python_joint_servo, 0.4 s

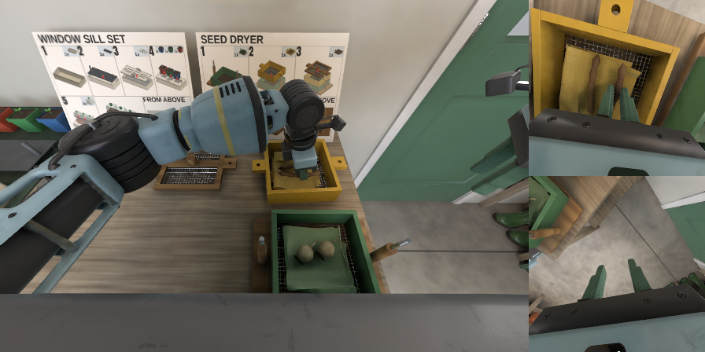R joints 110 76 -58 123 100 -110 -11, 392 -375 187, 0 0 -100, 86 -52 0, 40. L joints 111 1 -84 77 81 -83 -12, 509 -103 44, 1 -19 -98, -100 -5 0, 12. Torso joints 357. Base. Head 0 54. Camera 205 0 448, 59 0 -81, 0 -100 0
right.servo_j([1.927, 1.328, -1.008, 2.148, 1.753, -1.919, -0.190])
right.gripper.move(0.040)
left.servo_j([1.931, 0.013, -1.459, 1.348, 1.416, -1.448, -0.201])
left.gripper.move(0.012)
torso.move(0.357)
base.move(0.000, 0.000, 0.000)
head.move(0.001, 0.942)

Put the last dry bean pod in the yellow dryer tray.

left.servo_j([1.911, 0.011, -1.473, 1.343, 1.396, -1.434, -0.203])
left.gripper.move(0.023)
